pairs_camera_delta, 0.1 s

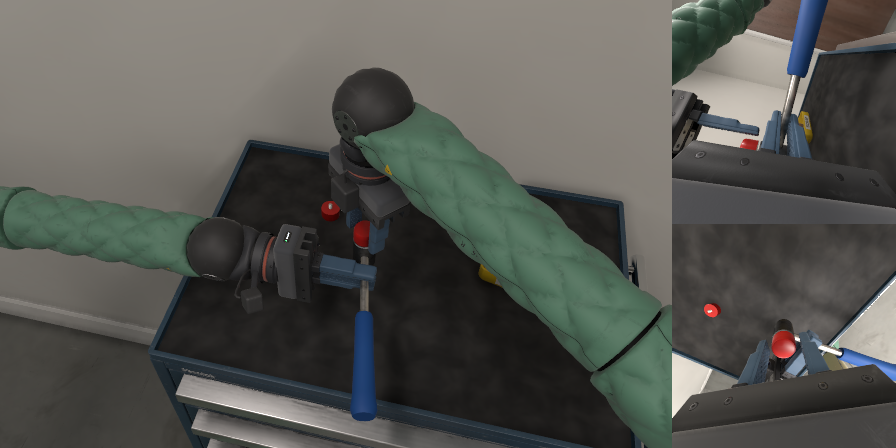R 39 9 835, 0 64 77, 54 65 -54, 42. L 41 72 838, 97 18 -14, 0 64 77, 10. Camera 817, 0 -64 -77

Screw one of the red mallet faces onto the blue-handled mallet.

R: position x=+0 y=+0 z=-1 rotation rx=+0.0 ry=-16.9 rz=-20.4 | L: position x=+0 y=+0 z=+0 rotation rx=-0.5 ry=+0.0 rz=-0.1 grip=-10
